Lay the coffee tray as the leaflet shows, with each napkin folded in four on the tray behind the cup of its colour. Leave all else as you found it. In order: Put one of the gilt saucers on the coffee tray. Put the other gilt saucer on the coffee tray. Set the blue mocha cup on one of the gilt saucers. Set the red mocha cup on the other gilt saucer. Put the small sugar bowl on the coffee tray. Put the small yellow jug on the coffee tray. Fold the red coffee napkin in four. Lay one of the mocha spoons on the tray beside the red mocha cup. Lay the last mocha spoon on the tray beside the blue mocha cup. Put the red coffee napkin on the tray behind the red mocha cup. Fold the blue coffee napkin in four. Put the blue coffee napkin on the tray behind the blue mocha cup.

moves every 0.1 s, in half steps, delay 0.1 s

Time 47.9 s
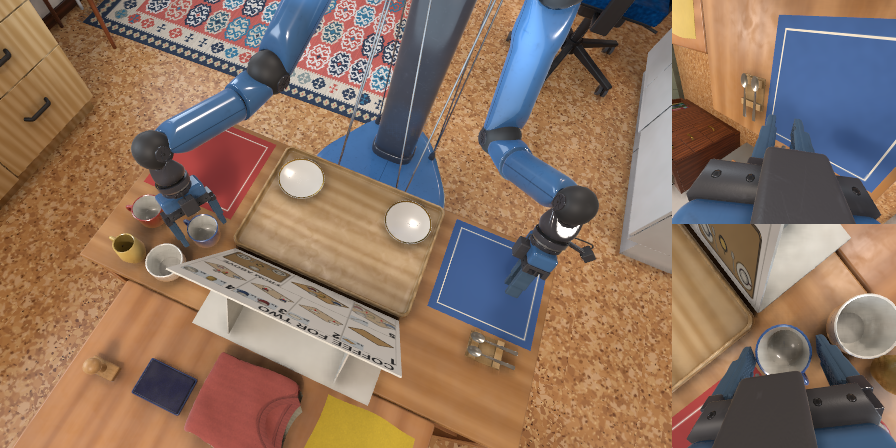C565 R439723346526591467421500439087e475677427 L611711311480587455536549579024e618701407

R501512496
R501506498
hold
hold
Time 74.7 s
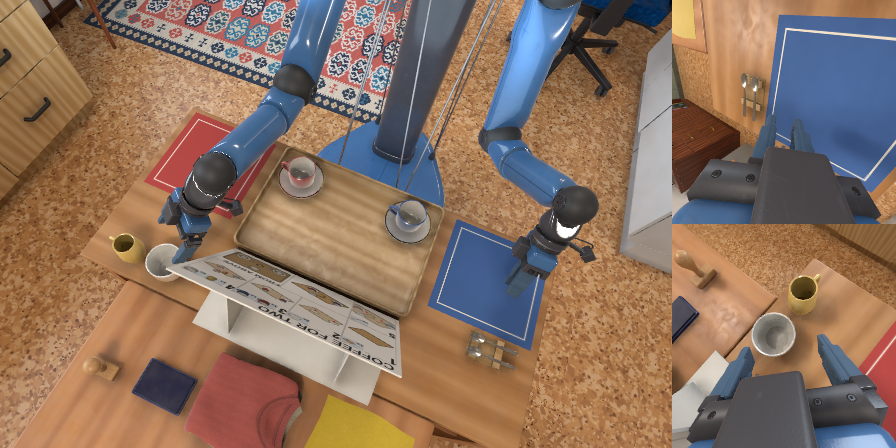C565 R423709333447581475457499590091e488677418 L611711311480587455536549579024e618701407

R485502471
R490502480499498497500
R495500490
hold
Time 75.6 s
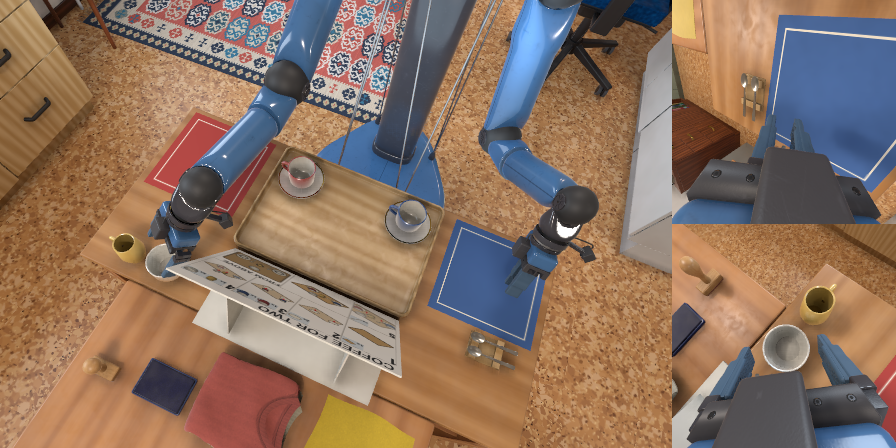C565 R420711328448582475456500590091e485671414 L611711311480587455536549579024e618701407

R494522498
R494526498
R495526496
R495526496
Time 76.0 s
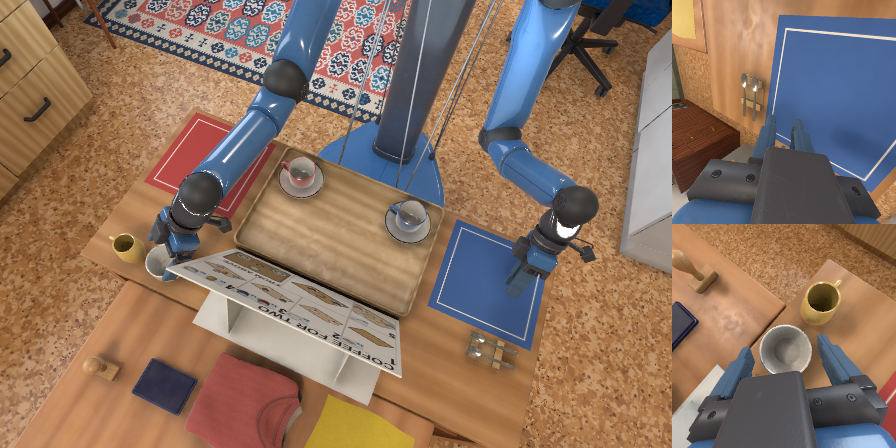C565 R419717327449582475457500590091e485670414 L611711311480587455536549579024e618701407

R494524498
R496524501
R496520499
R496516499
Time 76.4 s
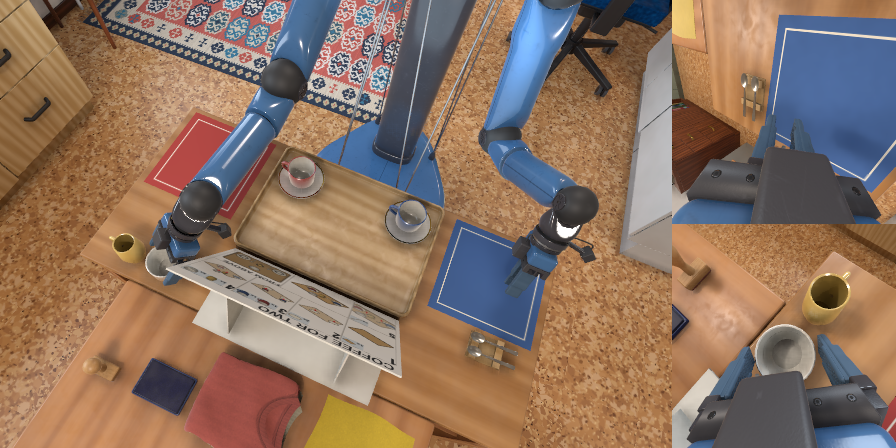C565 R417722327449582475457500590091e484668413 L611711311480587455536549579024e618701407

R496512499
R498508499
R498504499
hold
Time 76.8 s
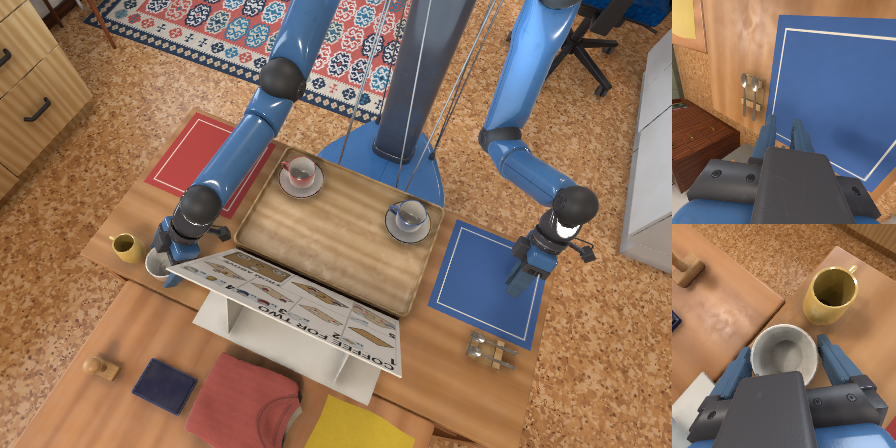C565 R417725327448582475456500590091e483667412 L611711311480587455536549579024e618701407

hold
hold
R502500501500500500489
hold
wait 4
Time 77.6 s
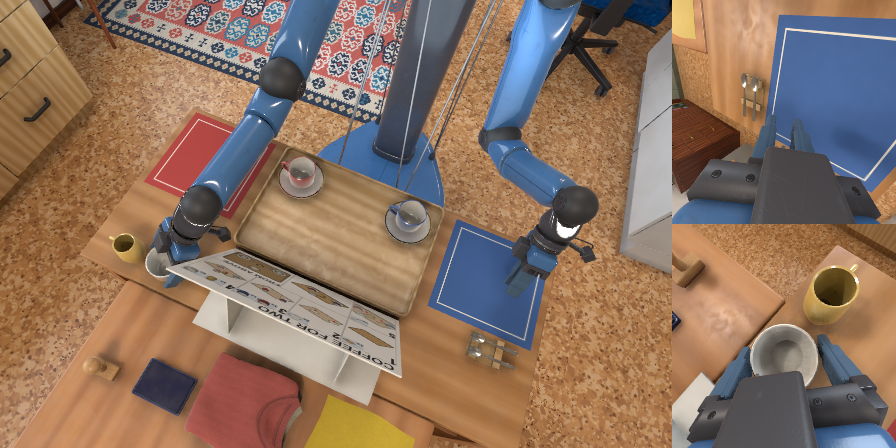C565 R417725326448582475456500590091e483667412 L611711311480587455536549579024e618701407

hold
hold
R500498500500500500490
hold
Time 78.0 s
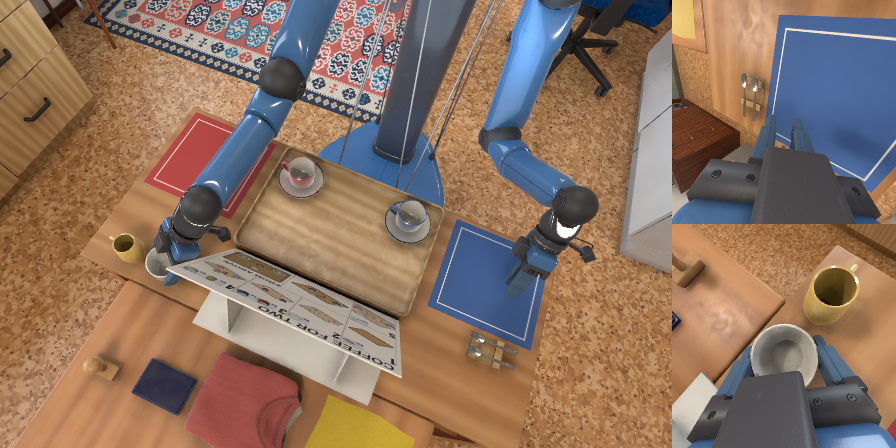C565 R417725326448582475456500590078e483667412 L611711311480587455536549579024e618701407

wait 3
R500500500500500500490
hold
hold
R499488502
R501476504
R503462514500496500500
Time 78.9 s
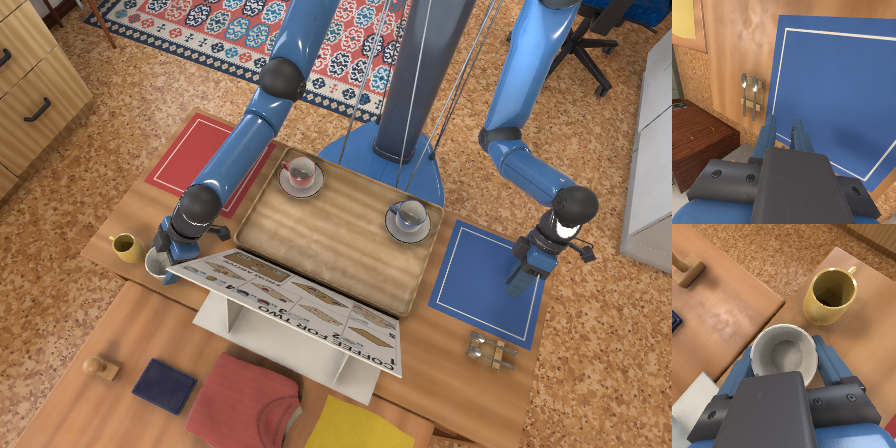C565 R417723327449582475456500590078e483668413 L611711311480587455536549579024e618701407

R508456526500490500500
R514460545500480500500
R518464562500472500500
R524470568499470502500
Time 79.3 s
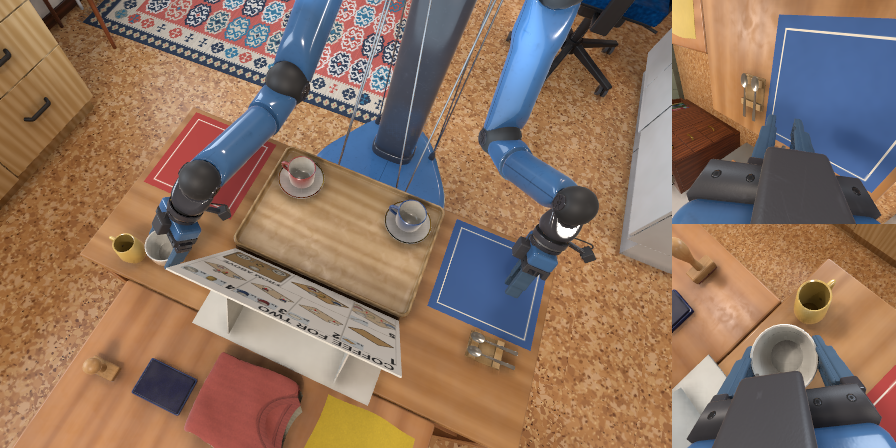C565 R420714336453582468444500583078e486680424 L611711311480587455536549579024e618701407

R533474567499470502500
R544480560502472501500
R553486555502474501500
R560492551500476500500
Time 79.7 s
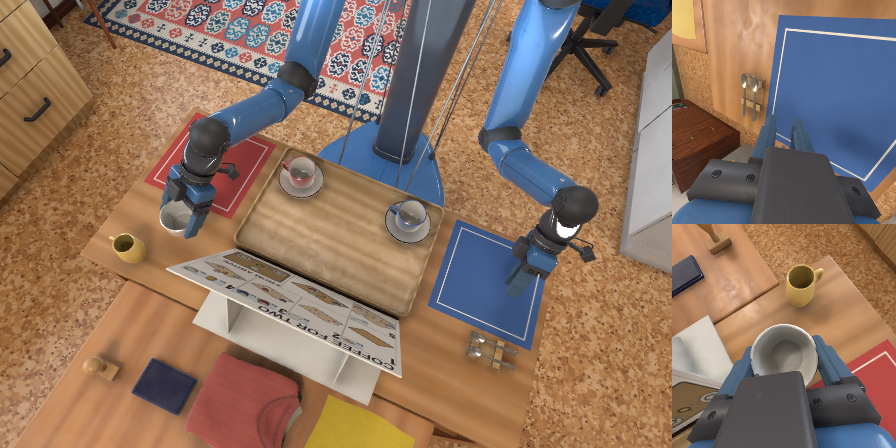C565 R429709350460582458428499569078e492691437 L611711311480587455536549579024e618701407

R565494549501478498500
R571496538501480498500
R576498525500480500500
R579498509500484500500
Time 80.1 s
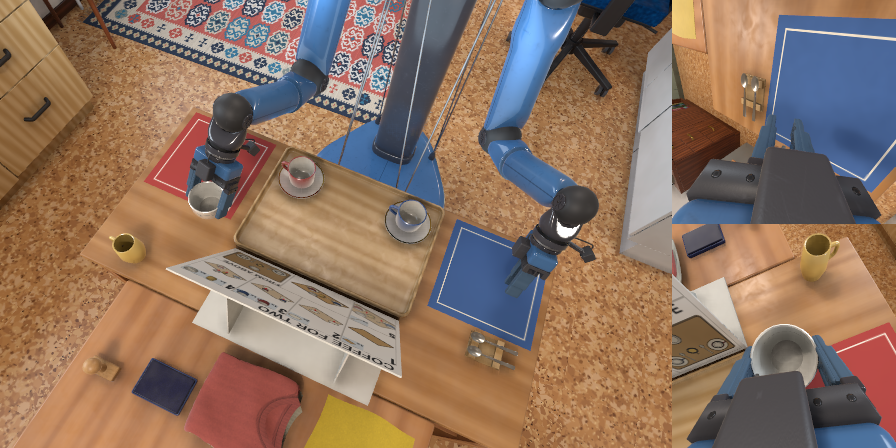C565 R445708358467582452418500557078e499698447 L611711311480587455536549579024e618701407

R580500497500486500500
R580500484500490500500
R579500475500492500500
R578500473501492498500
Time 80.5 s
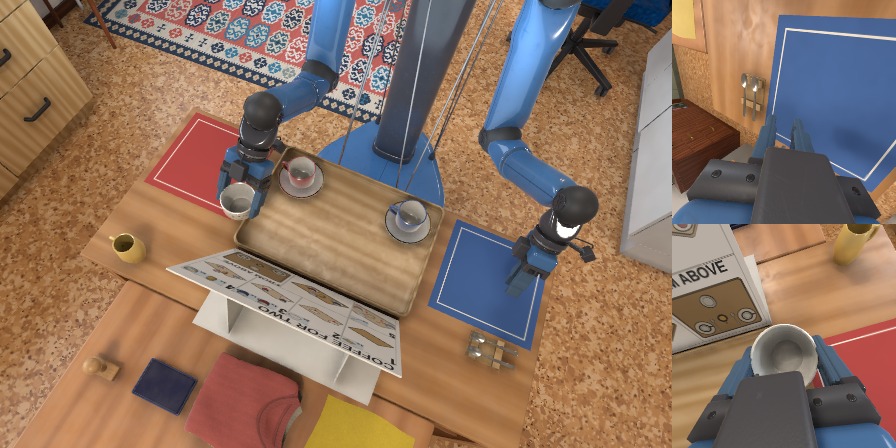C565 R462708355471582450413500550078e505700449 L611711311480587455536549579024e618701407

R575500469501494498500
R575500469500494500500
R575502469500494500500
R575502469500494500500
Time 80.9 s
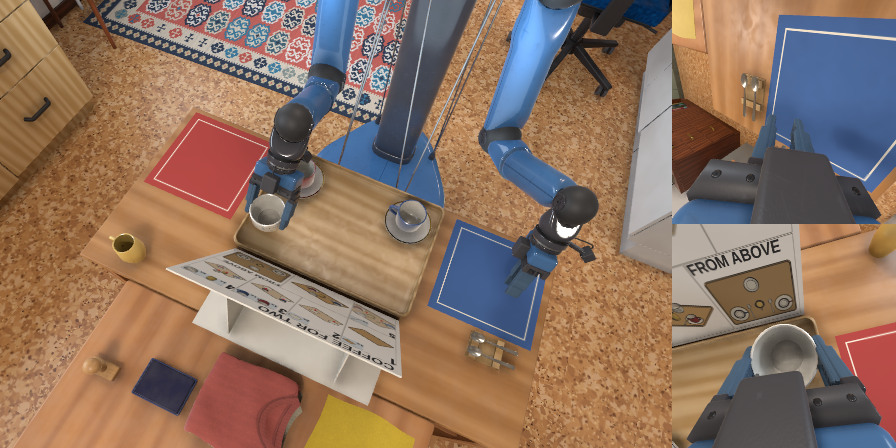C565 R479709348473582449411500546078e510699447 L611711311480587455536549579024e618701407

R575502469500494500500
R575504469498494499500
R575508469
R573516469500496500500
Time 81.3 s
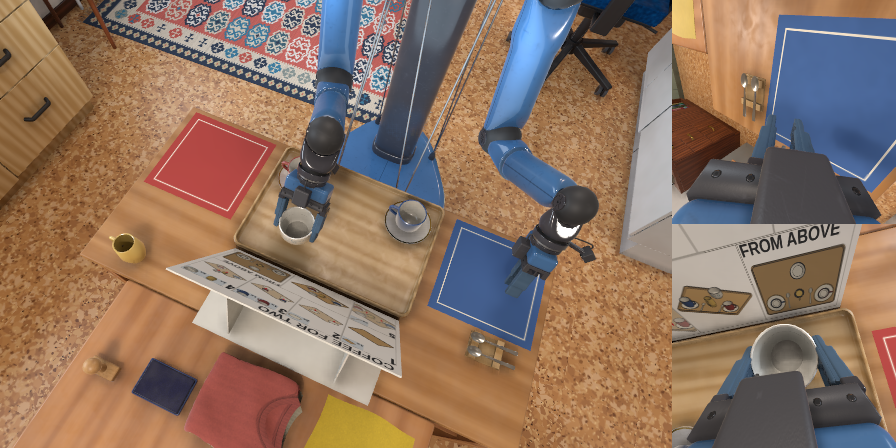C565 R495710341475582448410500543078e515698443 L611711311480587455536549579024e618701407

R566522469
R554526473
R542528477
R528530487
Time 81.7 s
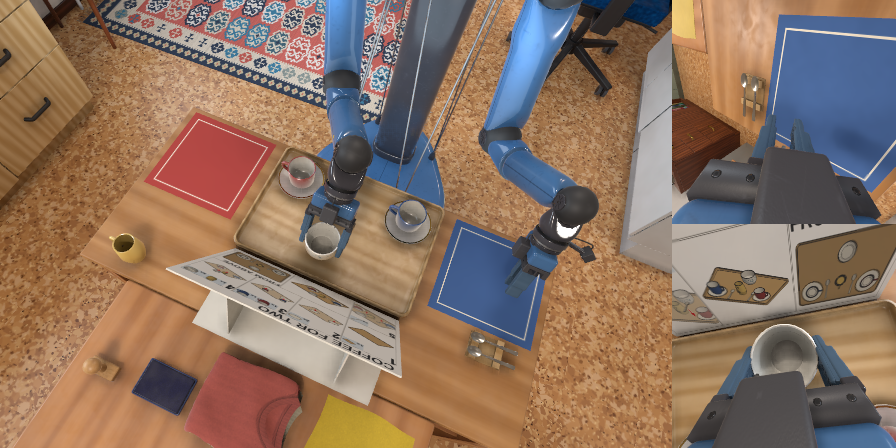C565 R508716335476582448409499542078e519697440 L611711311480587455536549579024e618701407

R515528493
R507522498
R502512501
R500504500
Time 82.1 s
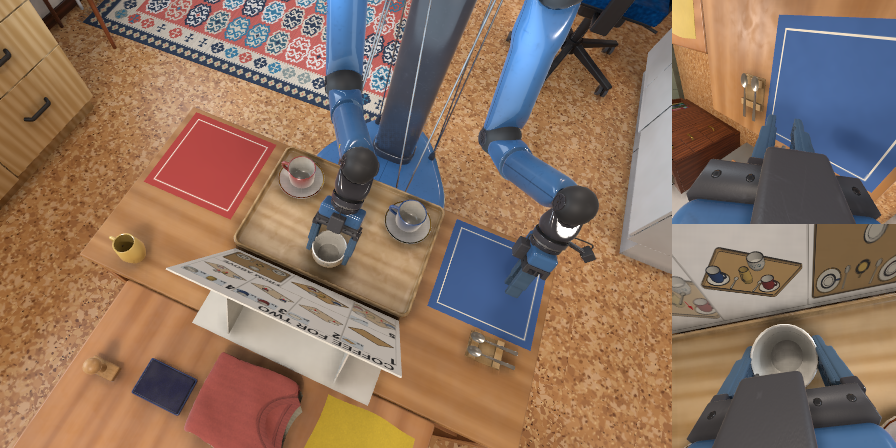C565 R510721334476582448409499541078e519697441 L611711311480587455536549579024e618701407

hold
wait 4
R501502503
R501504503
R500504500
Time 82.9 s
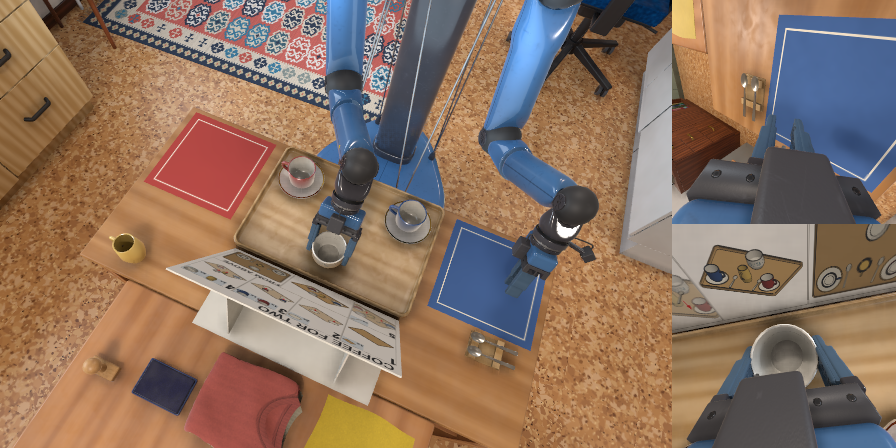C565 R510722334476582448409499541078e519697441 L611711311480587455536549579024e618701407

R500504500
hold
R499502502
R499502502
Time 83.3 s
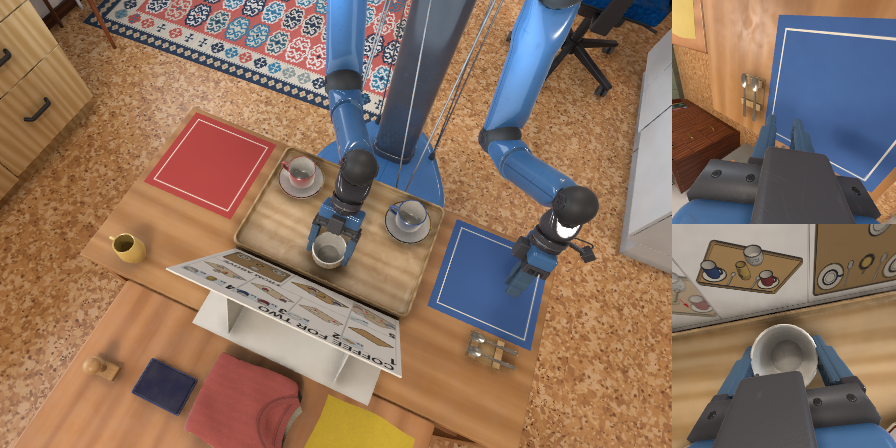C565 R510723334476582448409499541078e519697441 L611711311480587455536549579024e618701407

R500502500
R500502500
hold
R500498500
hold
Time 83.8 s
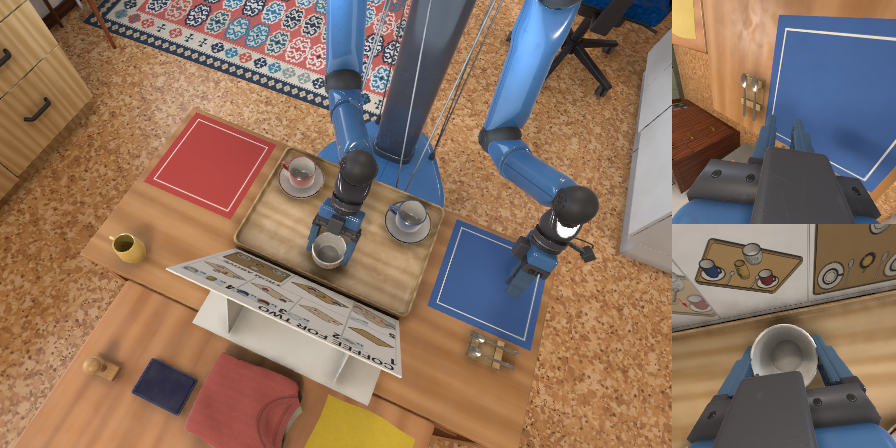C565 R510723334476582448409500541078e519697441 L611711311480587455536549579024e618701407

hold
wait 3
R501500503
R501502503500500500514
R499502502501500498510
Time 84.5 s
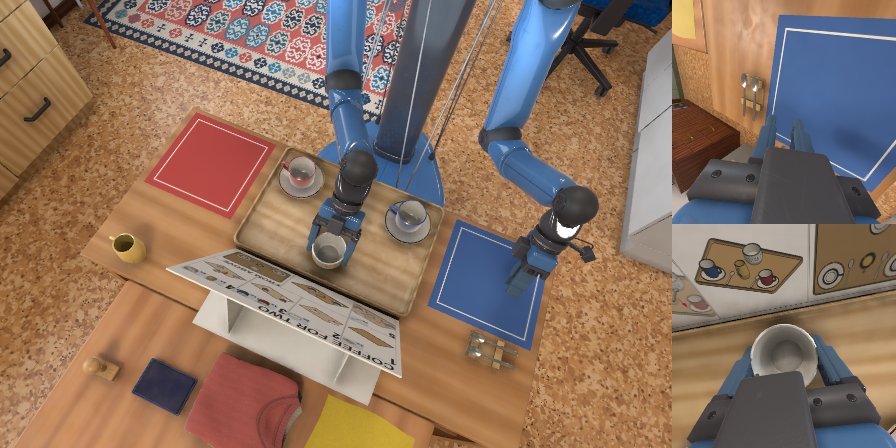C565 R510723334476582448409500541078e519697441 L611711311480587455536549579024e618701407

hold
hold
R500500500
hold
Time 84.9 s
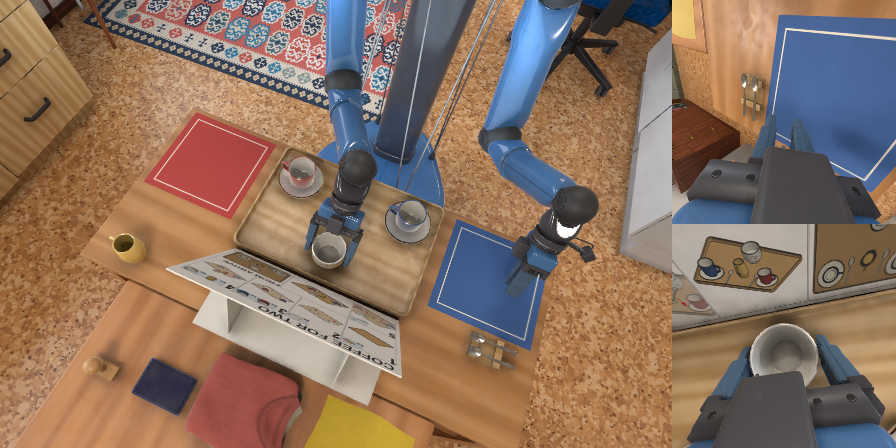C565 R510724334477582448409500541088e519697441 L611711311480587455536549579024e618701407

R500498500499500502506
hold
hold
hold
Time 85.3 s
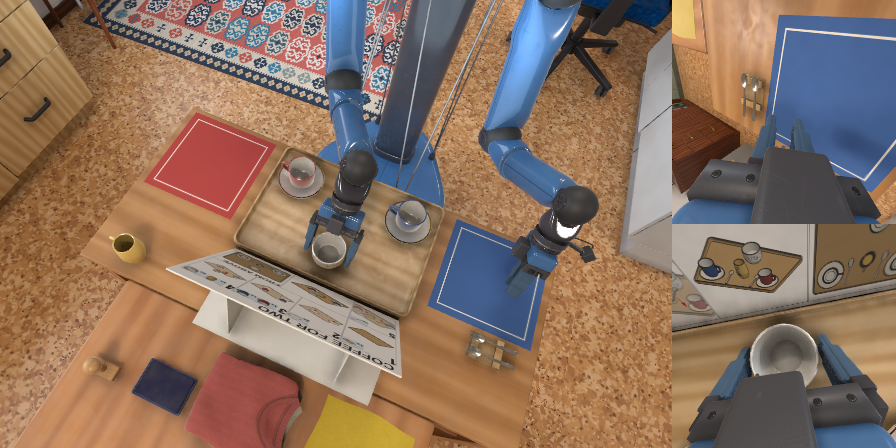C565 R510724334476582448409500541094e519697441 L611711311480587455536549579024e618701407

hold
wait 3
R503488503
R504474508
R504458512
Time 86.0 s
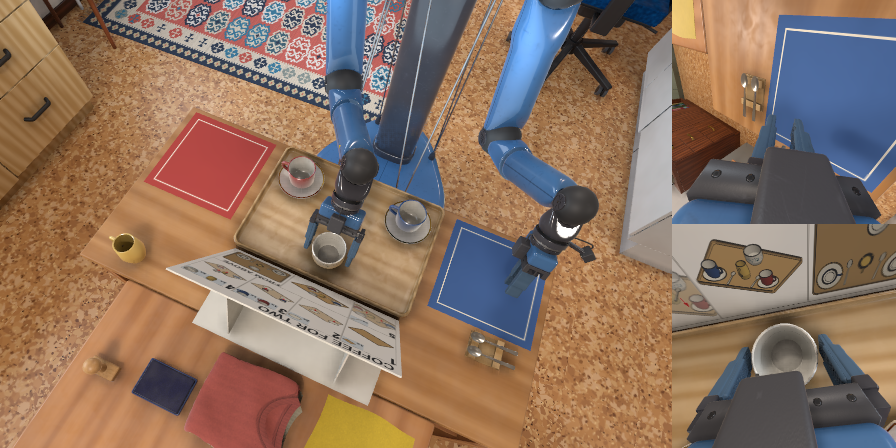C565 R510721335476582448409500541094e519697441 L611711311480587455536549579024e618701407

R503448516500498500500
R484444520501492498500
R460450524501484498497
R439464523502478501500
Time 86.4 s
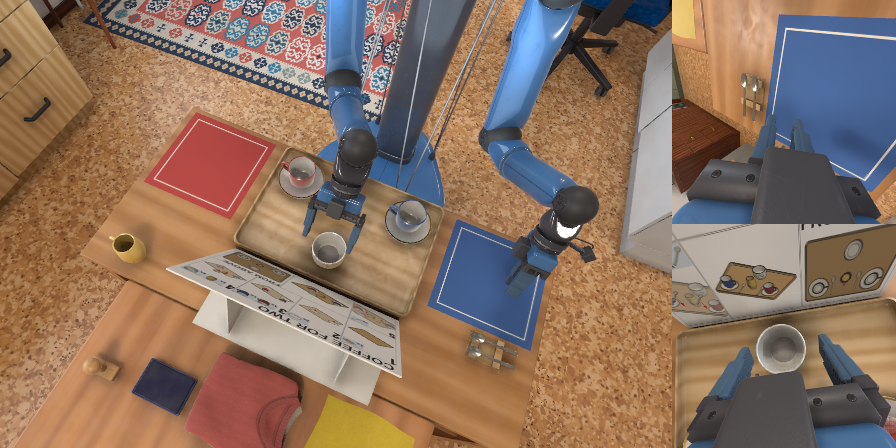C565 R507709339480582446406500535094e517697442 L612711311480587455536549579024e618701407

R427478520502474501495
R420484520503472499505
R421486518503472499500
R424488515500470500500
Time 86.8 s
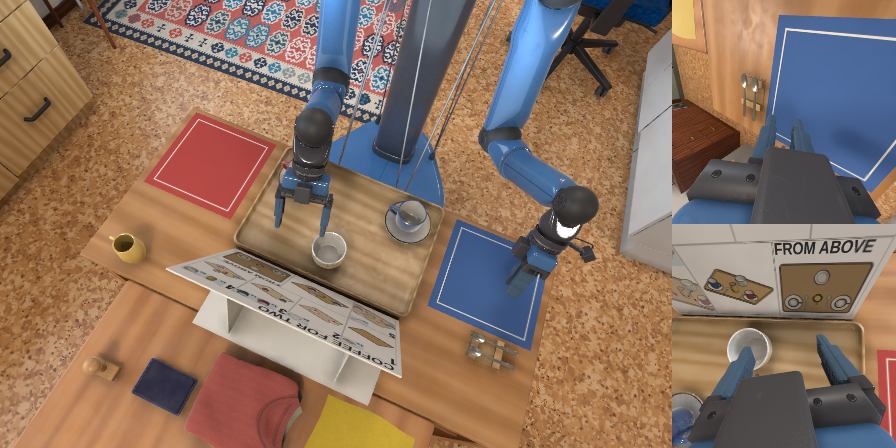C565 R490705344492583445401500515089e509698443 L611711311480587455536549579024e618701407

R426492510500470500497
R430496507502470501507
R435498504502470501500
R439498499502470501500
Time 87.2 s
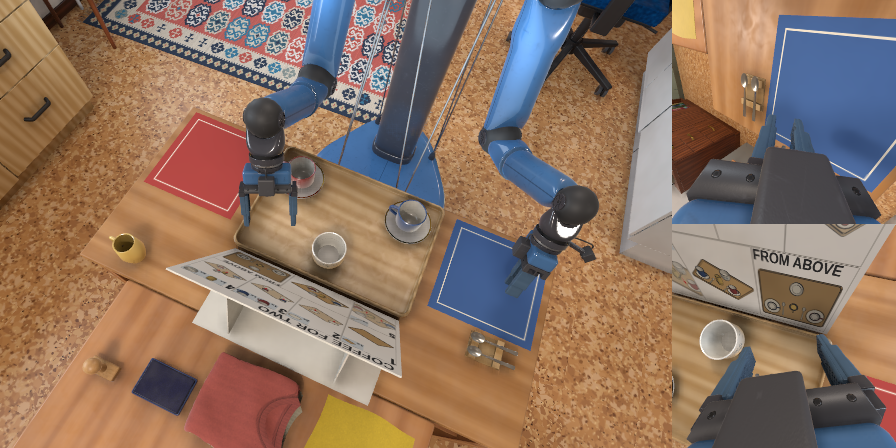C565 R474704345505583445400500491089e500695441 L611711311480587455536549579024e618701407

R439500497502470501504
R439500497502470501500
R441502498502470501500
R441502498502472501500
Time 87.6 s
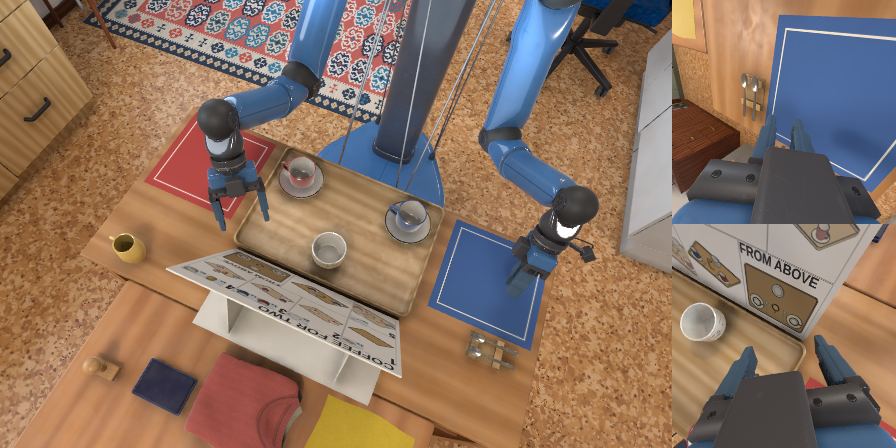C565 R461705345518584449405500468083e489690435 L611711311480587455536549579024e618701407

R441502498502472501500
R446502498502472501500
R452502498500476500497
R460500498499480502500
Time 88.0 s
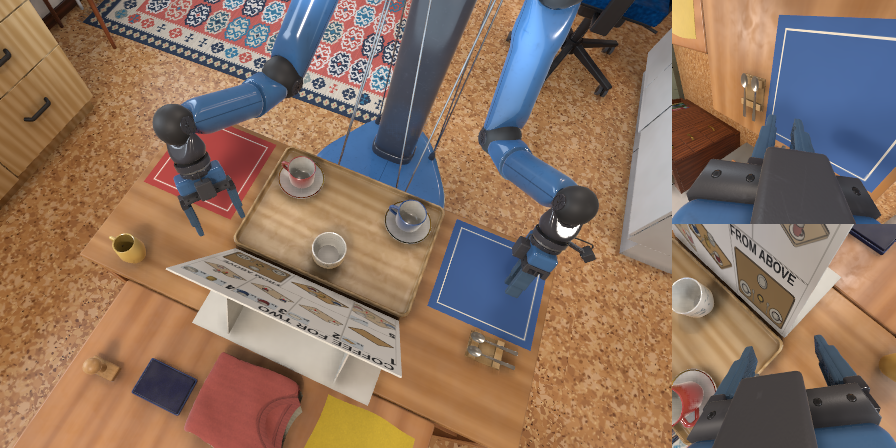C565 R449705344528584455414501449080e479682430 L611711311480587455536549579024e618701407

R467498499501484503500
R475498499502488501500
R483500500500492500500
hold
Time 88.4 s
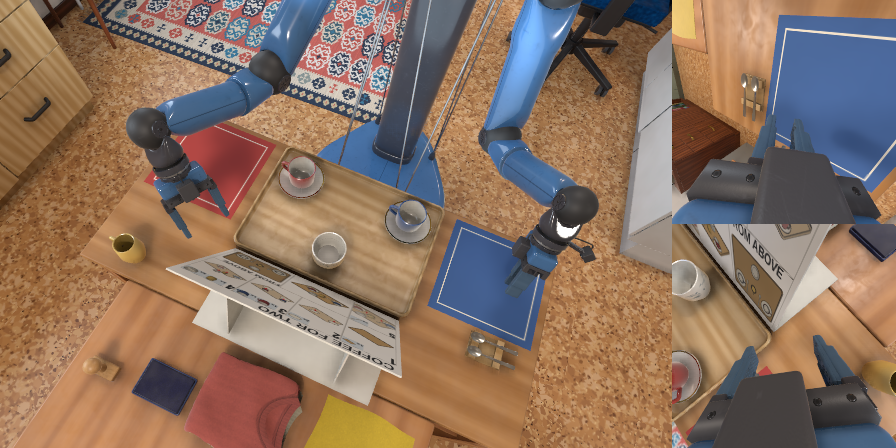C565 R443705344532585458420501440080e474677428 L611711311480587455536549579024e618701407

R498498499
hold
hold
B500499500
B502493500
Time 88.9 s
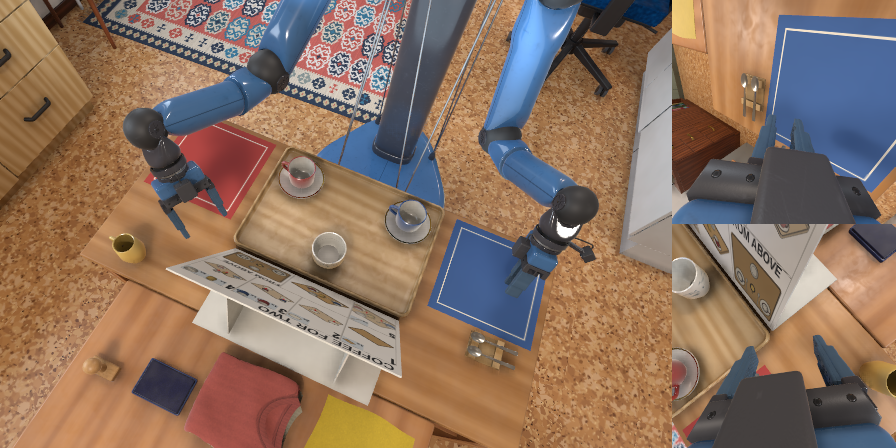C565 R443705344532585458420500440080e474676428 L611711311480587455536549579024e617701407

B506481500
B511467500
B515455500
B517448499
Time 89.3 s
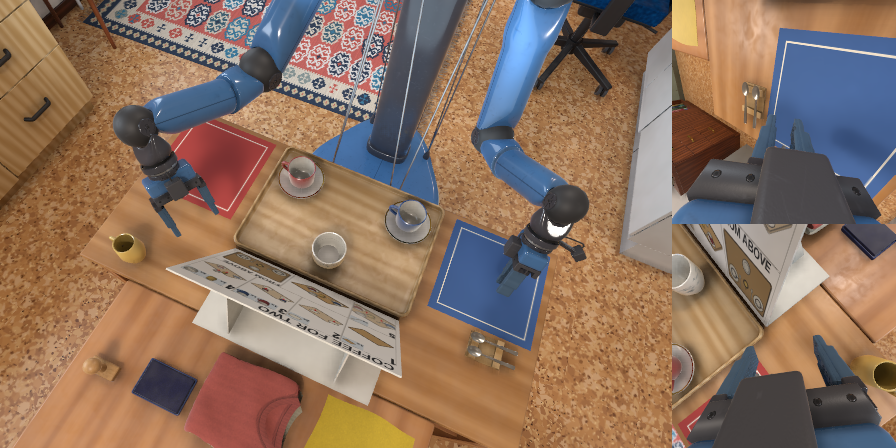C565 R433705345531585458420500440080e460676429 L602712312479587455535550579024e604701408

B518445499
B517446500
B516450500
B513458500
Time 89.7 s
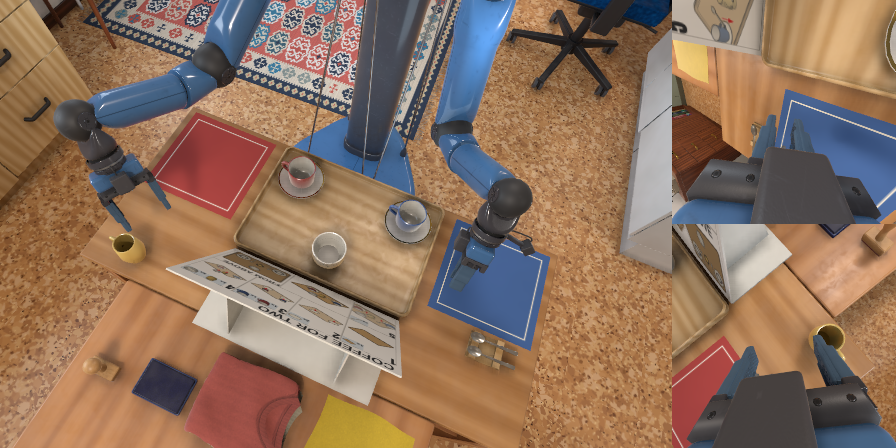C565 R406706348532585458420501440080e435676432 L575711315480587455536549579024e579701411

B510469500
B506482500
hold
hold
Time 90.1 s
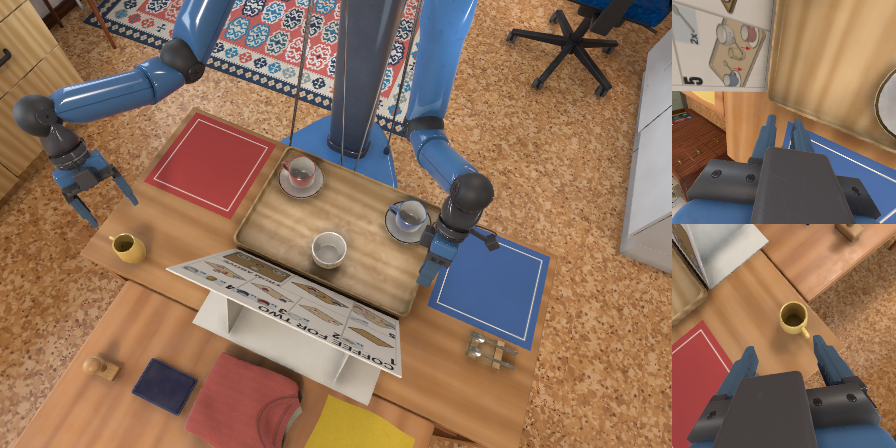C565 R393706350532585458420501440080e425676433 L562711316480587455536549579024e569701412

hold
hold
hold
hold
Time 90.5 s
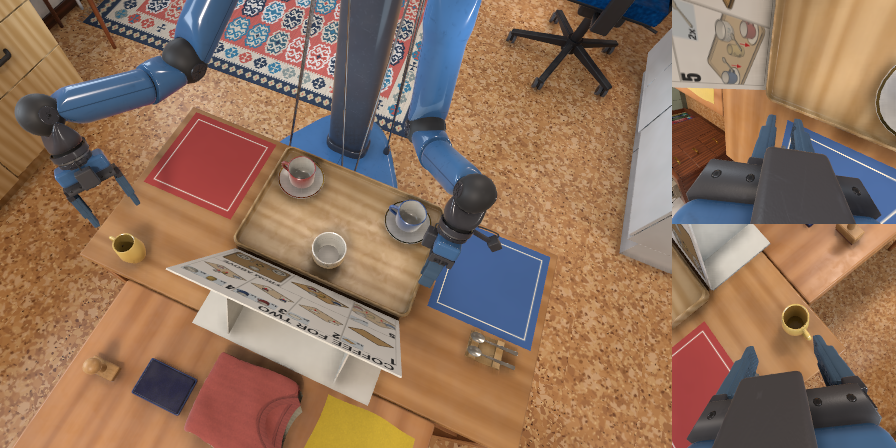C565 R395705349532585458420500440080e426676433 L564711316480587455536549579024e570701412

hold
hold
R501502496 L510500501500498500500
R500508489 L516498502500496500500
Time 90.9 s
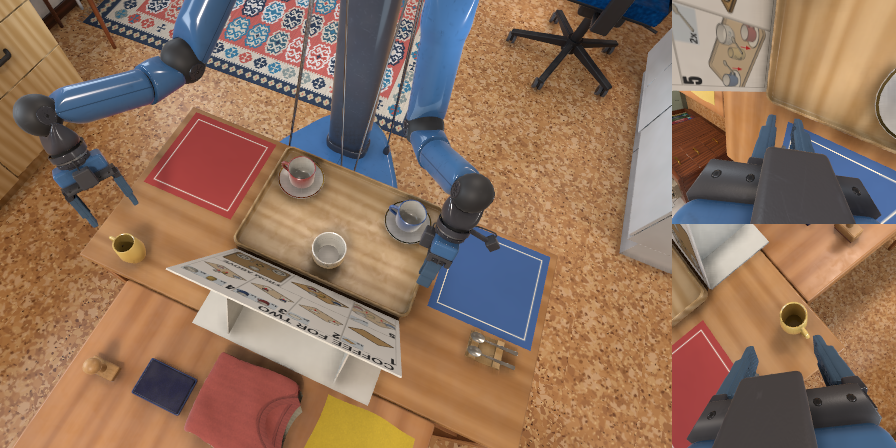C565 R394705349532585458420500440080e426676433 L563711316480587455536549579024e569701412

R498512482 L525498502500494500500
R497514478 L533500503500492500500
R499520474 L541500504500490500500
R499524472499500502500 L547500506500488500500
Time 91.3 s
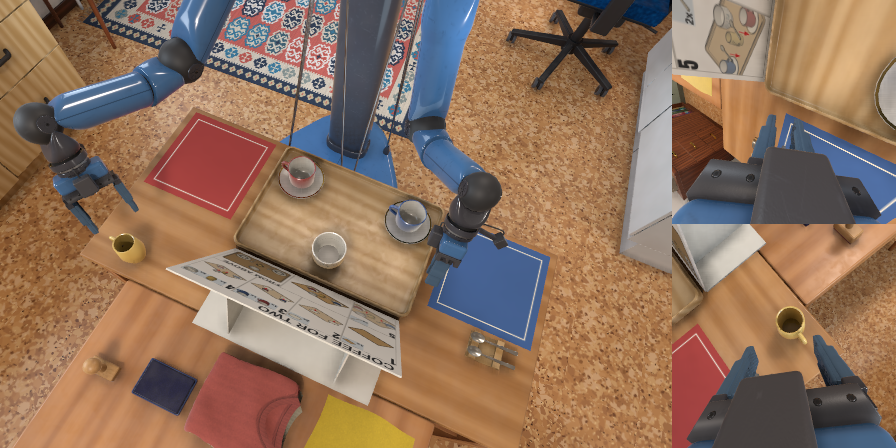C565 R394708345532585458420501440080e425673430 L569711317482587454531549581024e571701412

R503528474 L549500505500488500500
R506530477 L549498505500488500500
R511532481 L549498505500488500500
R512532483 L549498505500488500500
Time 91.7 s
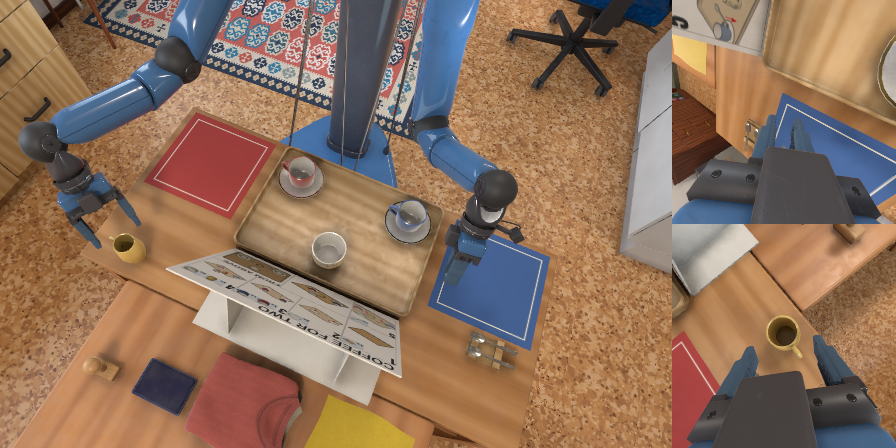C565 R395715339532585458420500440080e425671427 L580711318486587452524550584024e573701413

R512530485 L545498504500488500500
R511526487 L539498503501490498500
R508522488 L533500503499492497500
R506518489 L528500504498492499500
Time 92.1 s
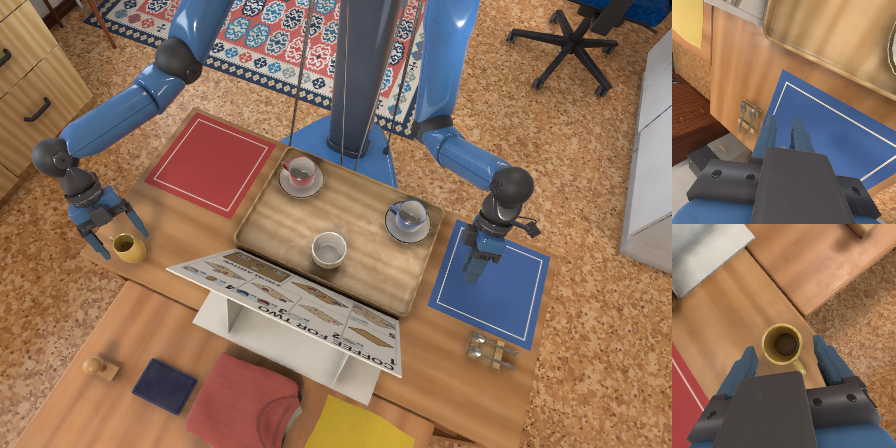C565 R397722336532585458420500440080e426670425 L590711319490587452517549585024e575701413

R505512493 L520498503500494500500
R503508497 L514498503500496500500
R503504499 L508500501
hold
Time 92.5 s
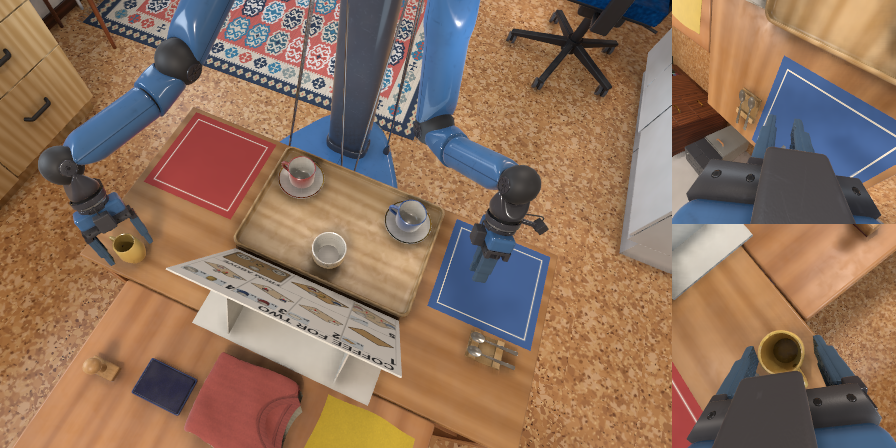C565 R398724335532585458420500440080e426669424 L594711319492587451514550586024e576701413

hold
hold
R499500502503500503500
R499500502507500505503
R500500500508500507500
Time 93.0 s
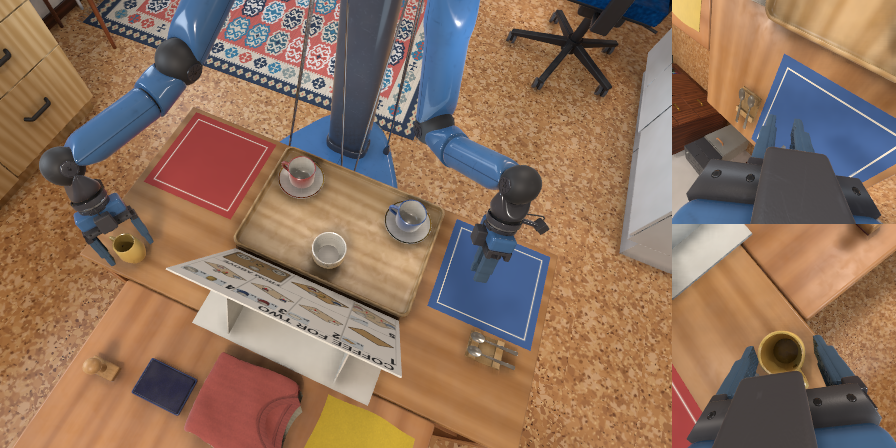C565 R398725335530586459420500440080e427668424 L594711319492587451514550586024e576701413

R500502500512500508495
R499500502515500512500
R497498503518500515491
R499500504518500515500
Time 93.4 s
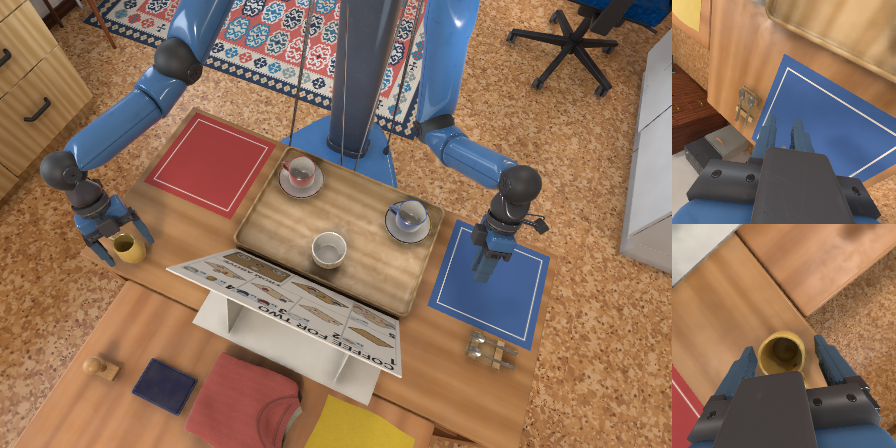C565 R398725335524592468420500440082e428666420 L594711319492587451514550586024e576701413

R500500500515500512496
R499500502514500509500
R499500502512500508500
R499500502508500507500
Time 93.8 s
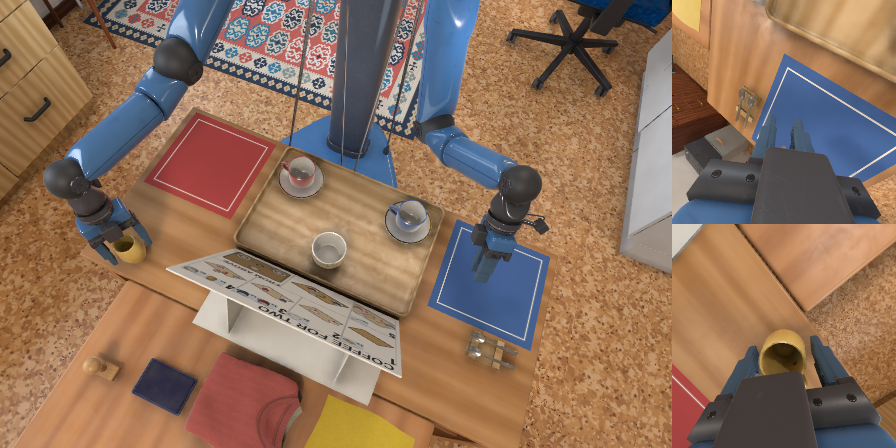C565 R398725335516596479420500440072e429661416 L594711319492587451514550586024e576701413

R500500500505500504500
hold
R500498500
hold
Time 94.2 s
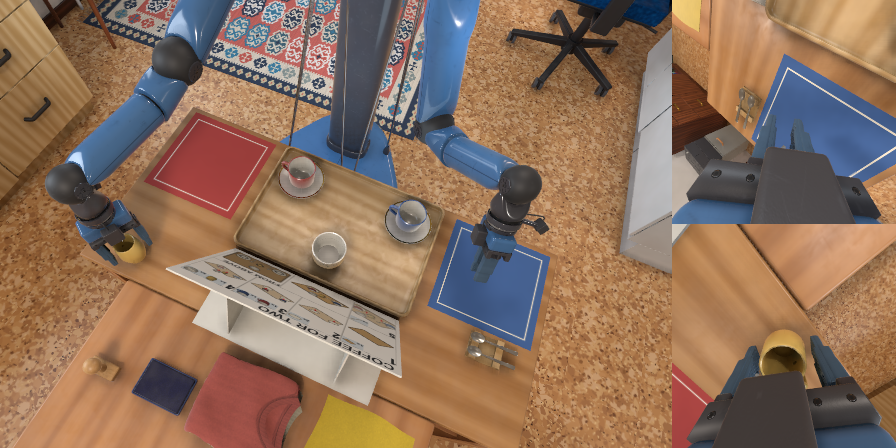C565 R398725335513597482420500440072e430660415 L594711319492587451514550586024e576701413

R499500502500500500486
hold
hold
hold
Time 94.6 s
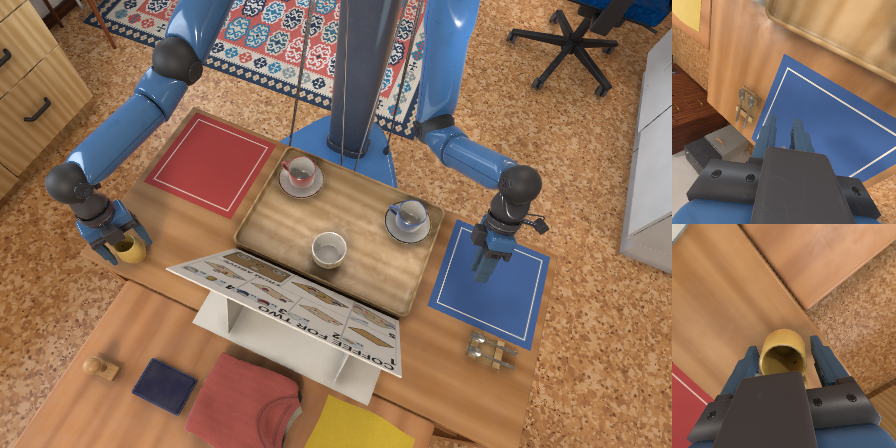C565 R398725335513597482420500440059e430660415 L594711319492587451514550586024e576701413

hold
hold
R500498500500500500490
hold
hold
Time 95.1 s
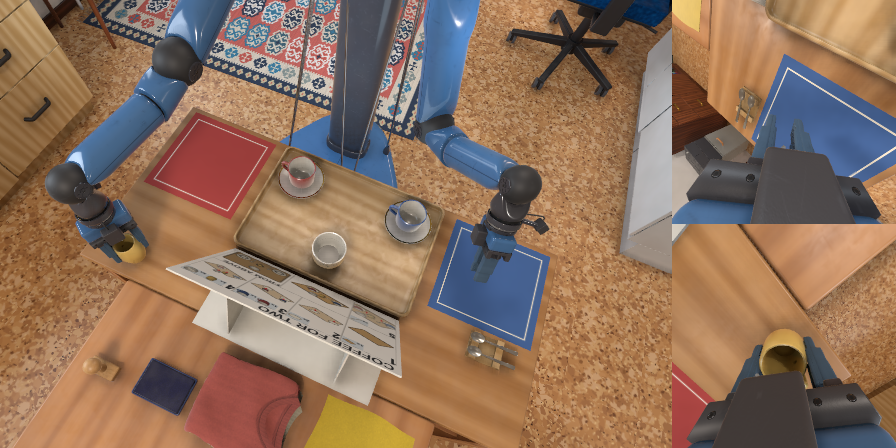C565 R398725335513597482420500440054e430660415 L594711319492587451514550586024e576701413

hold
R502500501500500500493
hold
hold
R500498500
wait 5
R499498502
hold
hold
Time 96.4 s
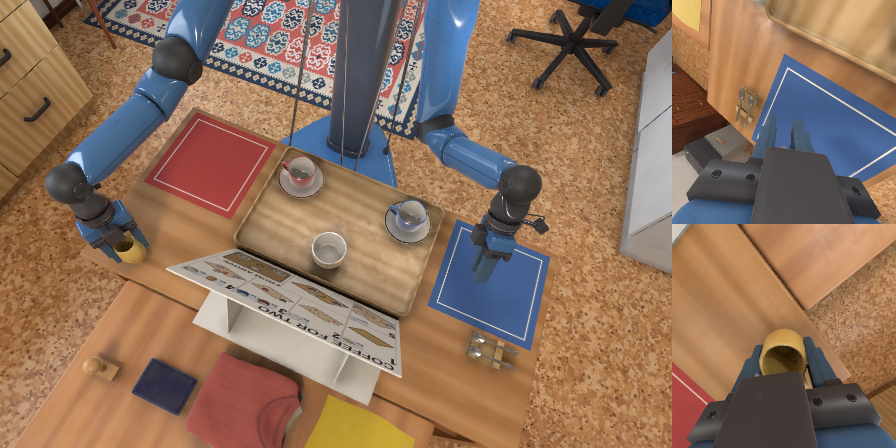C565 R398725335513597482420500440054e430660415 L594711319492587451514550586024e576701413

hold
R500486500500500500490
R503474503
R511468510500504500500
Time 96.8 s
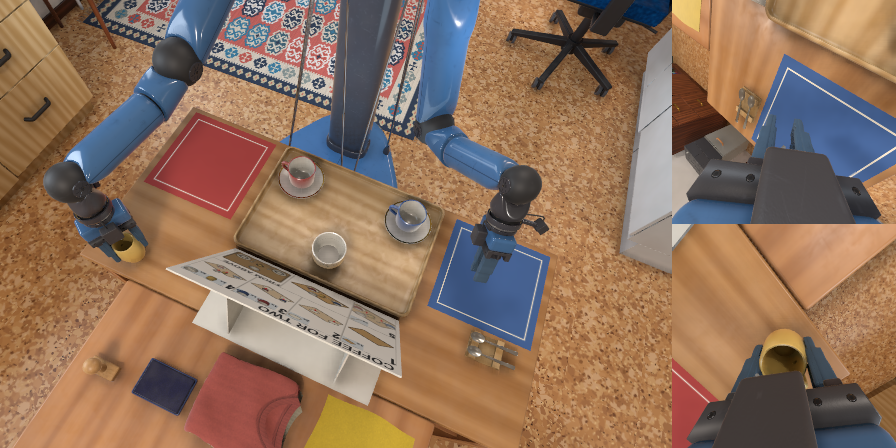C565 R398722336513597482420500440054e430661416 L594711319492587451514550586024e576701413

R526468518500506500500
R543474528500510500500
R557484535500514500500
R564490540500516500500
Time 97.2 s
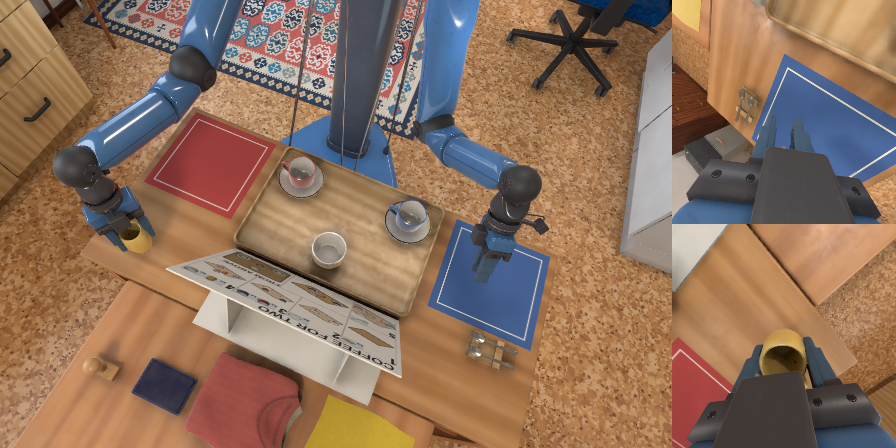C565 R407717341511597481416499446054e437674422 L594711319492587451514550586024e576701413

R565490538501516498500
R567492533501518498500
R572494526503520499500
R573496522503522499500
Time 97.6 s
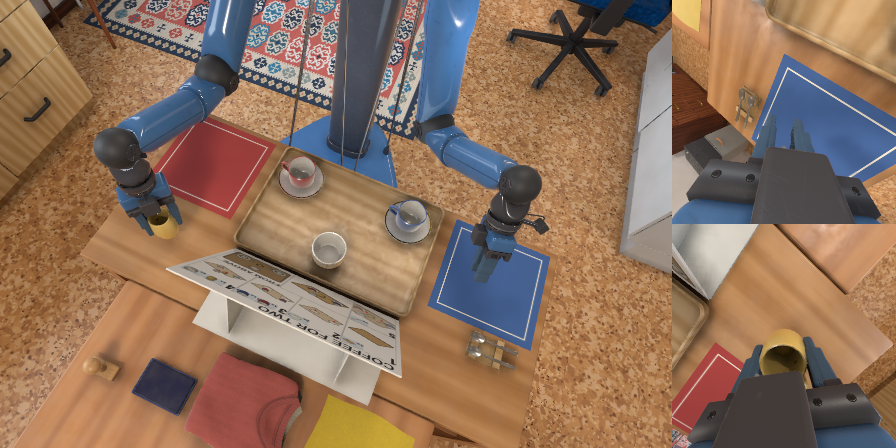C565 R422715348509597479409499459054e446684430 L594711319492587451514550586024e576701413

R574498518500522500500
R575498516500522500500
R574498512500524500500
R575500510501524498500
